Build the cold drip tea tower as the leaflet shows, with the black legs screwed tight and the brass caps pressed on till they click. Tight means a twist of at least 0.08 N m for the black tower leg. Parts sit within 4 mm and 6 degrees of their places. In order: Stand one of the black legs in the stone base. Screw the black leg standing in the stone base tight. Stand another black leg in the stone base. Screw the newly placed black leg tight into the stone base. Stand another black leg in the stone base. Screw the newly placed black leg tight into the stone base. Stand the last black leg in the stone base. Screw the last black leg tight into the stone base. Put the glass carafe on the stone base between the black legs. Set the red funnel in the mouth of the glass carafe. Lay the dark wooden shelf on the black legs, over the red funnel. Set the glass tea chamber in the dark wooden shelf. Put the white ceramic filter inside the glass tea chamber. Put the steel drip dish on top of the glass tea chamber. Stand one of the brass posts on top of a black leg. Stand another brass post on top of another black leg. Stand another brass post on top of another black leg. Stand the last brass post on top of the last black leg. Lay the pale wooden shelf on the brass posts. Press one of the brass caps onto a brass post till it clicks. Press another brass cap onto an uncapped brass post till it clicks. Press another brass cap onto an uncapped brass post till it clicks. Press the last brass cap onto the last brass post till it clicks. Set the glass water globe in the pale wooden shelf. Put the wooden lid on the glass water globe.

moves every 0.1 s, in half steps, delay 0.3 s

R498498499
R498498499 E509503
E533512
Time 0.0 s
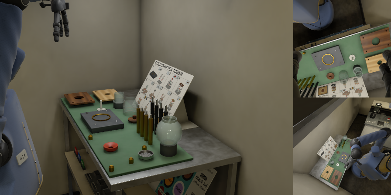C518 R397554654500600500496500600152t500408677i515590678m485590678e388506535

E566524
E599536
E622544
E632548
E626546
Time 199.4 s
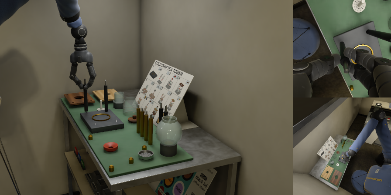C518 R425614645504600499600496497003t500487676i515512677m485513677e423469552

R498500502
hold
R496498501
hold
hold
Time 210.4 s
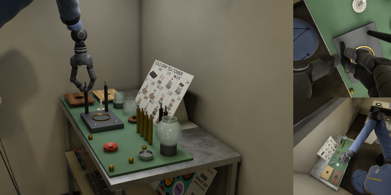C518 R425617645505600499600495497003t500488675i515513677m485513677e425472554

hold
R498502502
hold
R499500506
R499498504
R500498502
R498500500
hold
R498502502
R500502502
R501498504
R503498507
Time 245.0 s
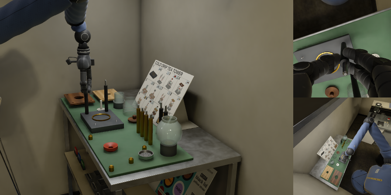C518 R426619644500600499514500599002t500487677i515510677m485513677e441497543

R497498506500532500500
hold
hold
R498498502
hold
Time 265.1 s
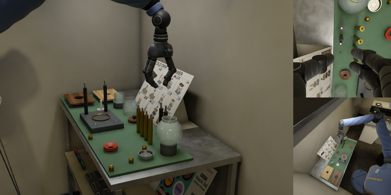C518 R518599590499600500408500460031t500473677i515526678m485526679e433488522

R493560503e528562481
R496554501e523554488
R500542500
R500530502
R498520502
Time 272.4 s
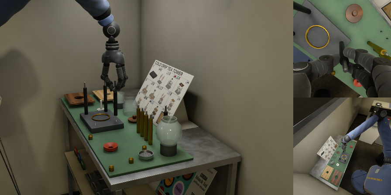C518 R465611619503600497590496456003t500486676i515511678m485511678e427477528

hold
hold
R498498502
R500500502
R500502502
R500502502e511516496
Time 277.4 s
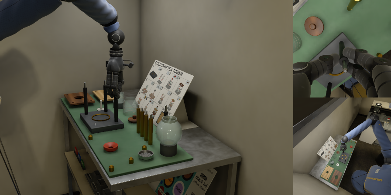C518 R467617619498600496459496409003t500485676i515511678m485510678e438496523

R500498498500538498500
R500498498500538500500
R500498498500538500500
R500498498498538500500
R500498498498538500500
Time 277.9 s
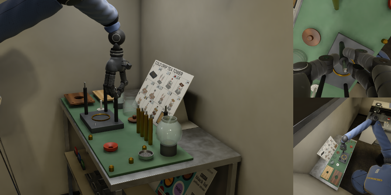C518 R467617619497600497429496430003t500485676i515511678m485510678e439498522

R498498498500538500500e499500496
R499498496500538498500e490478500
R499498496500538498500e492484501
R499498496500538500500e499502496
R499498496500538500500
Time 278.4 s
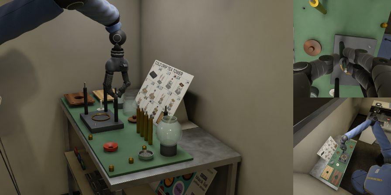C518 R467617619496600499409496459003t500485676i515511678m485510678e438498521

R498498498498538500500
R498498498498538500500
R498498498500538498500
R497498495500540498500
R497498495500540500500
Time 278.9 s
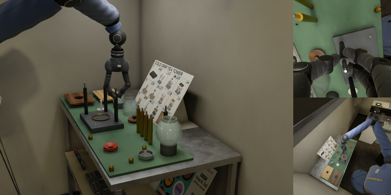C518 R467617619496600500400496494002t500485676i515511678m485510678e439499519

R499498496498538500500e501510494
R496498497498538500500e501506494
R496498497500538500500e504510491
R496498497500538500500e504512489
R496498497500538500500e499502494
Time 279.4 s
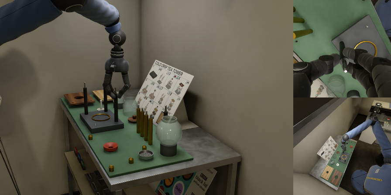C518 R467617618496600501405496530002t500486676i515511678m485511678e439502517

R496498497498538500500e490482500
R494496497498538500500e492484501
R494496497500538500500e499500494
R494498497500538500500e502508490
R494498497500538498500
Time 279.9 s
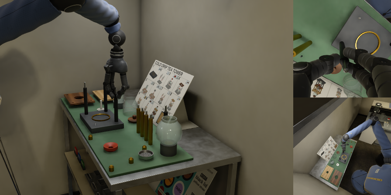C518 R467617618497600503422496562002t500486676i515511678m485511678e438500516

R494496497498538500500
R494496499498538500500
R494498499500538500500
R494496499500538500500
R494496499500538500500e502506498
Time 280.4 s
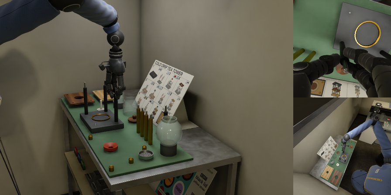C518 R466617618498600503449496586002t500486676i515511678m485511678e438502514

R494496499498538500500
R494496499498538500500
R494496501500538500500e501506496
R494496501500538500500e491484502
R494496499500538500500e491476506
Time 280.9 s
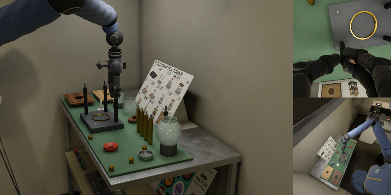C518 R466617618500600504483496598002t500486676i515511678m485511678e439504513

R494496501500538500500e497490504
R494496501500538500500
R494496501500538500500
R496496501500538500500
R496496501498538500500
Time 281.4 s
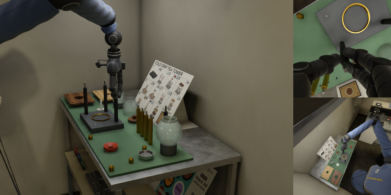C518 R466617618501600504519496598002t500486676i515511678m485511678e438501513

R496496501498538500500e504506503
R496496501500538500500e502504500
R496496501500538498500
R496496501500538498500e501498504
R495496503500538500500e492478513
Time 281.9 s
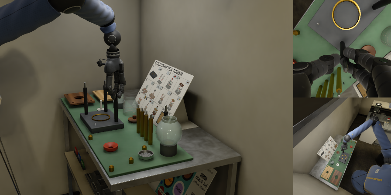C518 R466617618502600503553496585002t500486676i515511678m485511678e438502513

R495496503500538500500e494480513
R496496501500536500500e499496506
R498496502500522500500
hold
hold
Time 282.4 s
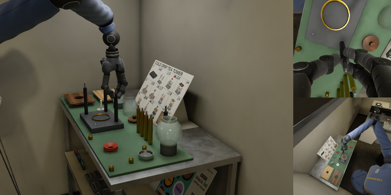C518 R465617618504600502579496561002t500486676i515511678m485511678e437499515

Ri500491496
Rt500506497i500496498m500494497
Rt500497500i500505500m500504499
Rt500490501i500511501m500511500
Rt500489501i500512501m500512500
Ri500511500m500511500
R498498502i500505500m500505500
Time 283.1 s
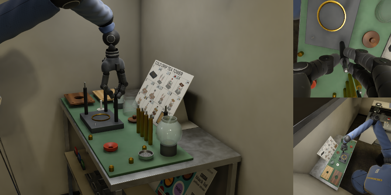C518 R465617618504600502583496556006t500485676i515513678m485513678e437499515

Rt500499500i500501500m500501500
R498500502i500499500
R498504502497500504500
R498508502495498507500
R500504502497480506500
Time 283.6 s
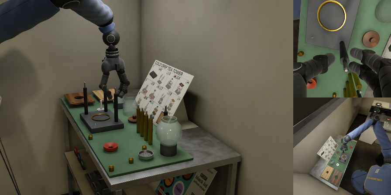C518 R465617618504600502583496556027t500475677i515525678m485524678e437499516

R500500502500458502500
R498498500500434500500e495488505
R498498500498416500500e492480509
R500496502500406500500e492482509
R500496502500404500500e493484507
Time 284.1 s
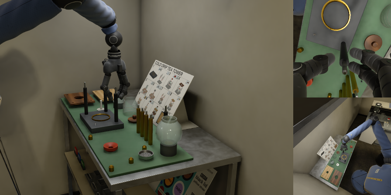C518 R466619618500600500569500573027t500475677i515524678m485524678e438498518

R500496500500406500500e493484507
R500498500500404500500e494484509
R502498502500404500500e494484511
R502496502500404500500e494482513
R499496504500404500500e492482513
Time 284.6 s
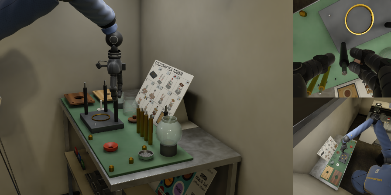C518 R466618618500600500488500599027t500475677i515524678m485524678e435492521

R499496504500406500500e492482513
R499498504500406500500e493482515
R499496504500404500500e491480515
R499498506500404500500e491482517
R497498504500406500500e491482515
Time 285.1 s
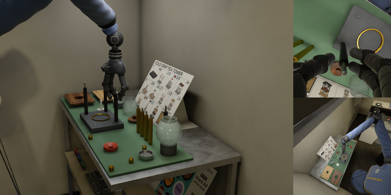C518 R466618618500600500415500552027t500475677i515524678m485524678e433486525

R497496504500406500500e491478515
R497496506500404500500e491480517
R495498503500404500500e488480518
R495496505500404500500e487478518
R495496503500406500500e488480518
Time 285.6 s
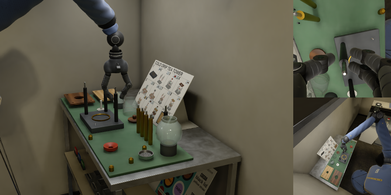C518 R467618619499600499406499465027t500475677i515524678m485524678e429480530

R495498503500406500500e488480518
R495498503502404500500e487478518
R494498501500404500500
R494496501500406500500
R494496501500406500500e486480520
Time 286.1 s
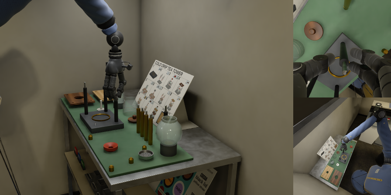C518 R466619619500600499469499405027t500475677i515524678m485524678e425472535

R496496501500404500500e484478521
R496496499500404500500e483480523
R494498499500406500500e484480521
R494498499500410500500e489486516
R496496499500424500500e507508493
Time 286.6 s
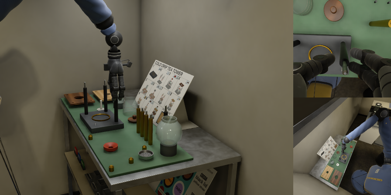C518 R466618619500600499556499417027t500475677i515524678m485524678e420466541

R498498500500446502500e524528472
R498498500500472502500e520526477
R498498500500490500500
hold
R495496503
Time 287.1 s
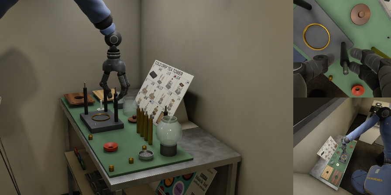C518 R466619619500600499595500470027t500475677i515524678m485524678e420467539

hold
hold
Rt500506500i500495500m500495500e511512494
R500498502e514518488
Rt500506500i500495500m500495500e512514492
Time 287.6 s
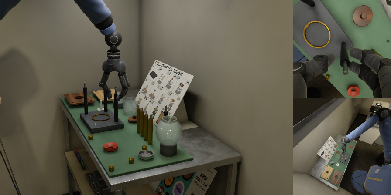C518 R465618619500600499596500472027t500475677i515524678m485524678e420467539

Rt500506500i500494500m500495500
Rt500505500i500495500m500495500
Rt500505500i500494500m500495500
R498496502t500501500i500494500m500495500
R498496502500504500500i500498500m500499500
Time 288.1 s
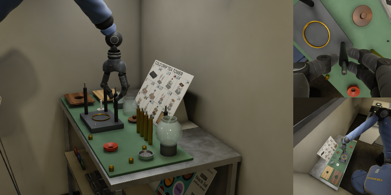C518 R466619619500600499596500472012t500483677i515517678m485517678e422468538

R498498502500520500500t500507497i500496498m500496498e523532476
R497498504500542500500t500514494i500493496m500493496e544564451
R500498502500568500500t500515493i500490495m500489495e546570451
R502498502500588500500t500515493i500489495m500489495
R501496504498596498500i500490496m500490496
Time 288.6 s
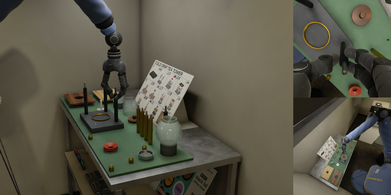C518 R465618619500600499592500462006t500485677i515513678m485514678e426475532

R501496504498598498500
R502496502500596500500e516528491
R502496500500596500500e514524490
R500496500500596500500e514526490
R500496500498598500500e514528488
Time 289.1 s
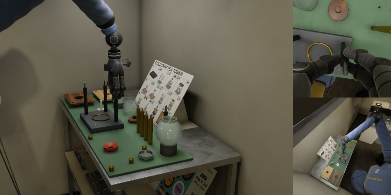C518 R466619620500600500534500406003t500487676i515512677m485513677e432484526

R500496500498598498500e514528490
R500496500500598498500e512528488
R500498498500596500500e512528488
R498498498500596500500e512528490
R498498498500596500500e512526490
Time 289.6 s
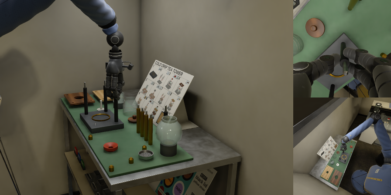C518 R467619619500600500446500416003t500487676i515511677m485513677e435491523

R498498498500596500500
R498498500498594500500e507514495
R496498499498590500500e502506498
R496496499500592500500e505512495
R496496499500594500500e508522487
